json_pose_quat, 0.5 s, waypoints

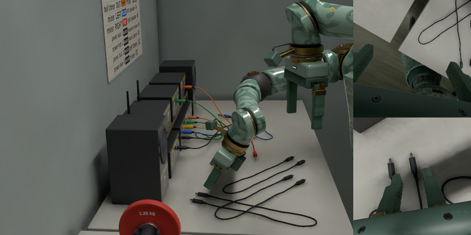R 610 -38 53, 40 -30 -87, -60 -80 0, 30. L 471 214 302, 0 0 -100, 0 -100 0, 110. Base. Camera 934 1148 622, -19 -94 -30, -98 21 -4
{"right": {"position": [0.610, -0.038, 0.053], "rotation": [0.083, 0.917, -0.302, 0.245], "gripper": 0.030}, "left": {"position": [0.471, 0.214, 0.302], "rotation": [0.001, 1.000, -0.001, -0.001], "gripper": 0.110}, "base": [0.000, 0.000, 0.000]}

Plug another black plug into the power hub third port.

{"right": {"position": [0.625, -0.054, 0.014], "rotation": [0.085, 0.915, -0.310, 0.243]}, "left": {"position": [0.471, 0.213, 0.302]}}
